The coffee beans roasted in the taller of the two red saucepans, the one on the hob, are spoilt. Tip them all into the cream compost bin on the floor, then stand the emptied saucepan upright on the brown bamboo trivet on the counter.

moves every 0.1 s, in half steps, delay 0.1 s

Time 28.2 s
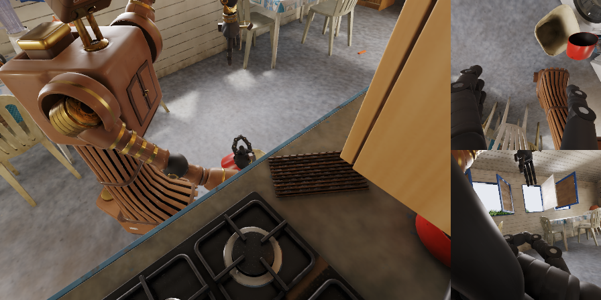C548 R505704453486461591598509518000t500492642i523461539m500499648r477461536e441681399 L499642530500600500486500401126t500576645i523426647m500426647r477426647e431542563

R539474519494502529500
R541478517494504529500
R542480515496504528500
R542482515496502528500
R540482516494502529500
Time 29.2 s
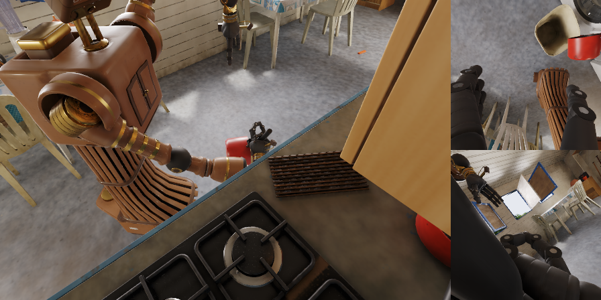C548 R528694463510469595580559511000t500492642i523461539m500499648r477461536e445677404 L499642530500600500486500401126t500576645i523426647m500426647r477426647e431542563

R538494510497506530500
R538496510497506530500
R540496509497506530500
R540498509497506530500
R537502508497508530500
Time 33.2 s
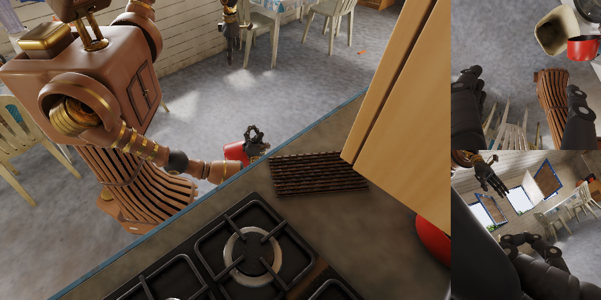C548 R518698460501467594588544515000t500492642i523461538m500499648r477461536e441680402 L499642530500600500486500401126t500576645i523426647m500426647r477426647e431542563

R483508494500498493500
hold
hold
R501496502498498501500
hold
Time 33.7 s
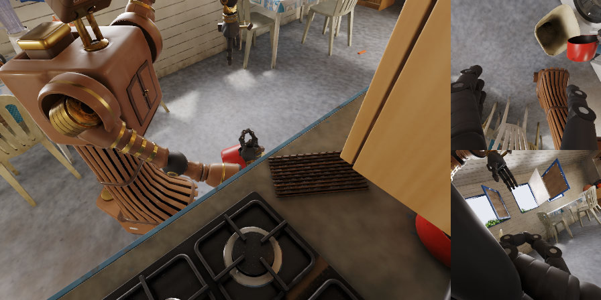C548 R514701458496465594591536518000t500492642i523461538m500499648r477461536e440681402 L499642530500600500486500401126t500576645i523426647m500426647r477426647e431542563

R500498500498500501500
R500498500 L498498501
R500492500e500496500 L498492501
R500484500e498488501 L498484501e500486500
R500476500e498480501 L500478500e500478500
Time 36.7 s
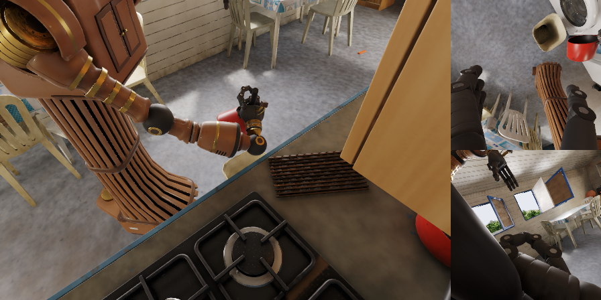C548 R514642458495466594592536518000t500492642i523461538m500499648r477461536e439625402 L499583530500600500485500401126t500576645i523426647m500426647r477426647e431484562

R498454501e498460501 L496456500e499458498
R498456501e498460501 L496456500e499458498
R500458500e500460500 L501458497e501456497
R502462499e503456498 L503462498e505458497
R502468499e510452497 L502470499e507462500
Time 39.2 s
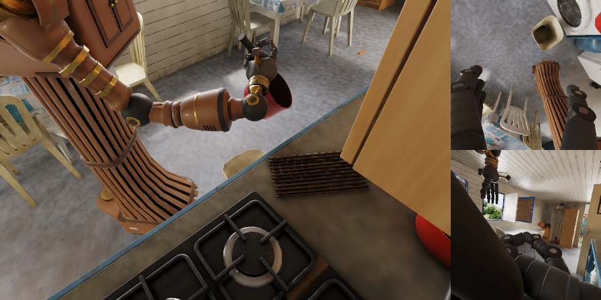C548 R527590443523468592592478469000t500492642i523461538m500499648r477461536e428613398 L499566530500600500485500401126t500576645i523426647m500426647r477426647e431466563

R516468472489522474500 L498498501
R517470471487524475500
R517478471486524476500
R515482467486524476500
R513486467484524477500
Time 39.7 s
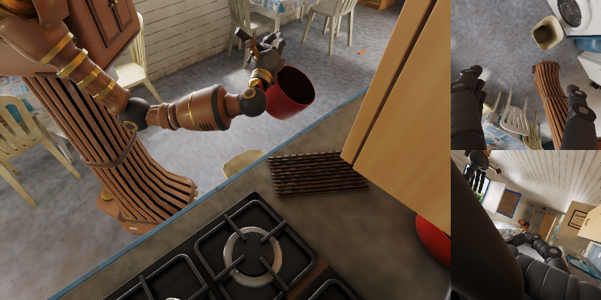C548 R532582435536470589575453454000t500492642i523461538m500499648r477461536e427614394 L499566530500600500486500401126t500576645i523426647m500426647r477426647e431466563

R513490467482524478500
R514492466480526479500
R516496465479526480500
R517502466477526481500
R518506468476526484500
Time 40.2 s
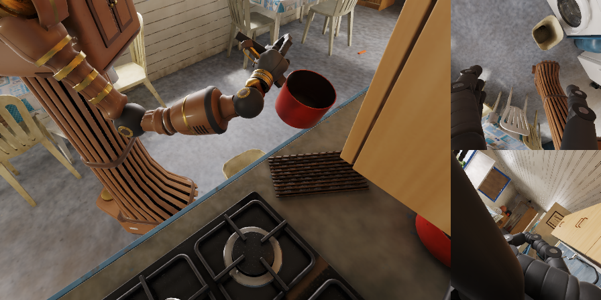C548 R538581424551475582548429448000t500492642i523461538m500499648r477461536e425615388 L499566530500600500486500401126t500576645i523426647m500426647r477426647e431466563

R519508470476526484500
R519510470475526485500 L498498501
R524516469477526488500
R527522467478528490500
R531530465477530493500
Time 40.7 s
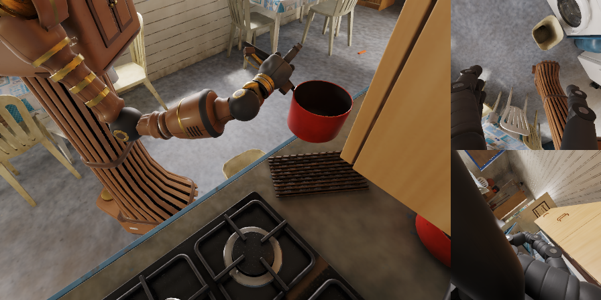C548 R544584416566482573527416454000t500492642i523461538m500499648r477461536e423615386 L499566530500600500486500401126t500576645i523426647m500426647r477426647e431466563

R535536465480534493500
R542546465484536496500
R546556468487536498500
R542554473493530500500
R535544481497524502500
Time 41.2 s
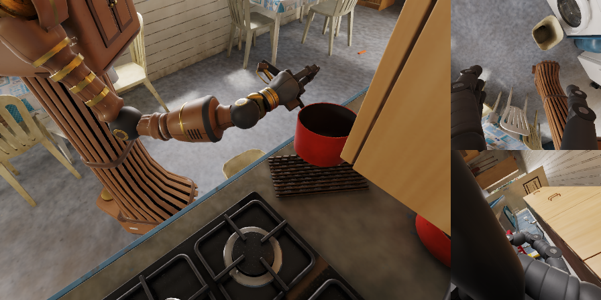C548 R557598405586487549508408461000t500492642i523461538m500499648r477461536e423616389 L499566530500600500485500401126t500576645i523426647m500426647r477426647e431466563

R518524491497514502500
hold
hold
hold
R501498497496502500500
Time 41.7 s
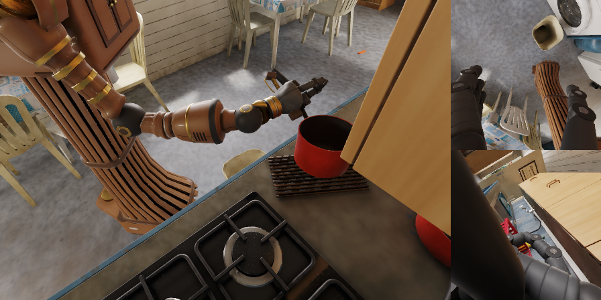C548 R561603404590487542505408461000t500492642i523461538m500499648r477461536e423615391 L499566530500600500486500401126t500576645i523426647m500426647r477426647e431466563

hold
R497512499503500501500
R495540499516498500500 L495498503
R494552494516500500500
R499540494506500499500
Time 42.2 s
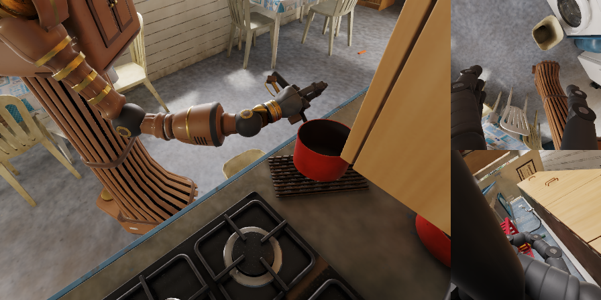C548 R561607403590484541505411455000t500492642i523461538m500499648r477461536e423616391 L499566530500600500486500401126t500576645i523426647m500426647r477426647e431466563

R501526497
R501518497
R499514498
L499500498
R499510498498500501500
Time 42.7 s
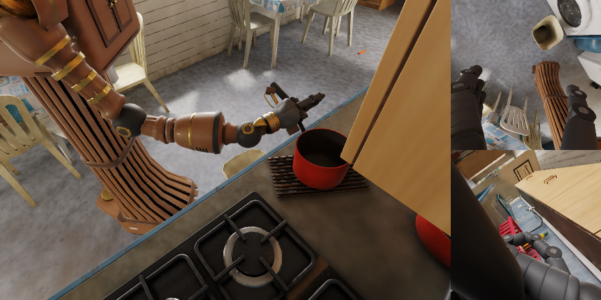C548 R561614402590482540504412452000t500492642i523461538m500499648r477461536e424615390 L499566530500600500486500401126t500576645i523426647m500426647r477426647e431466563

hold
hold
R498508497503500498500t500506498i500520487m500482376r500518487
Rt500490505i500501513m500456407r500499513
Rt500463509i500500559m500455455r500498559 L502500499
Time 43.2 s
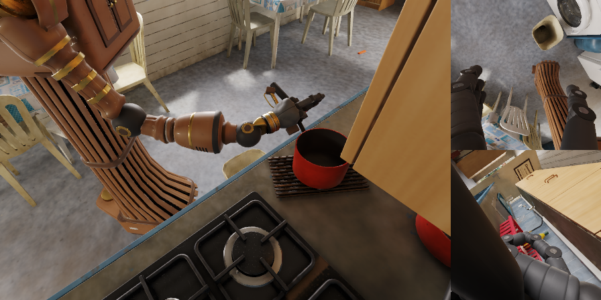C548 R561614402590482539504412452000t500491642i523460539m500499648r477460537e424615390 L499566530500600500486500401126t500576645i523426647m500426647r477426647e431466563

Rt500448507i500537598m500492492r500534599
Rt500456502i500600598m500556512r500595602
R500498500500498500500t500471496i500615560m500599526r500611565
R498498501t500479494m500583512
Rm500545497r500544497
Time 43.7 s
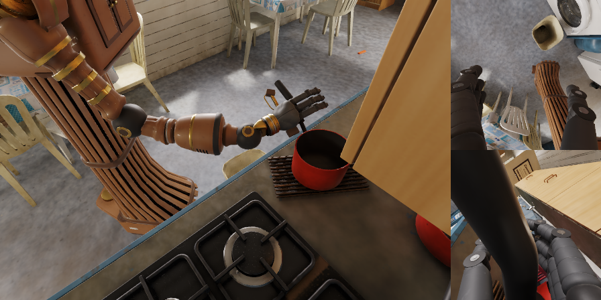C548 R561615401590482540504413452085t500435649i523545653m500538654r477539654e424615390 L499566530500600500486500401126t500576645i523426647m500426647r477426647e431466563

Ri500518495m500522495r500521495
R488502496m500513496r500514496
R466506486
R441510475r500505498
R419514469
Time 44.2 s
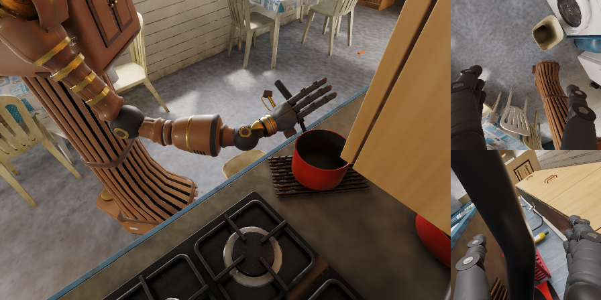C548 R558616400590482540504413451126t500425645i523573647m500572648r477572648e420617389 L499566530500600500486500401126t500576645i523426647m500426647r477426647e431466563

R408518467
R407520465
R408518464
R410514463
R416512464
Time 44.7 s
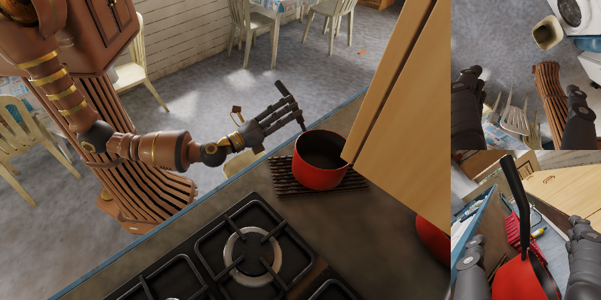C548 R531621389590483540505413452126t500424645i523573647m500574647r477574647e392622378 L499566530500600500486500401126t500576645i523426647m500426647r477426647e431466563

R428512469
R451508480
R479502492
hold
hold
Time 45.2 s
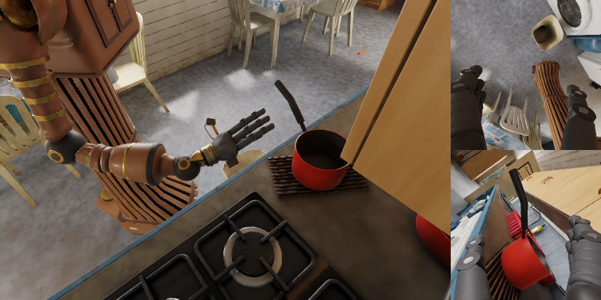C548 R517623383590482540504413452126t500424645i523573647m500574647r477574647e381621372 L499566530500600500486500401126t500576645i523426647m500426647r477426647e431466563

hold
hold
hold
hold
hold
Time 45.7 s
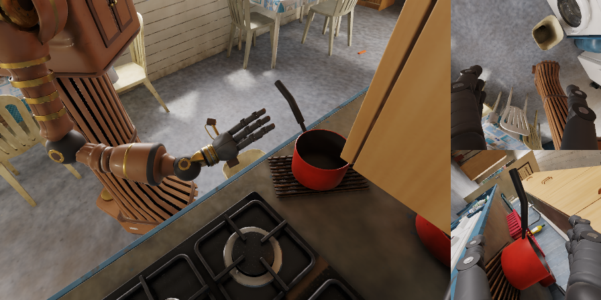C548 R518624383590482540504413451126t500424645i523573647m500574647r477574647e381621373 L499566530500600500486500401126t500576645i523426647m500426647r477426647e431466563

hold
hold
hold
hold
hold
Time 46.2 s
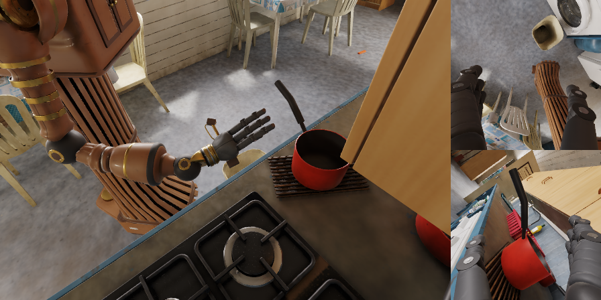C548 R518624383590482540504413451126t500424645i523573647m500574647r477574647e381621373 L499566530500600500486500401126t500576645i523426647m500426647r477426647e431466563

hold
hold
hold
hold
hold
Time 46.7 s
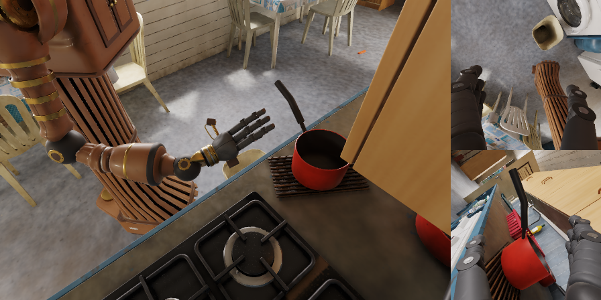C548 R518624383590482540504413451126t500424645i523573647m500574647r477574647e381621373 L499566530500600500486500401126t500576645i523426647m500426647r477426647e431466563

done
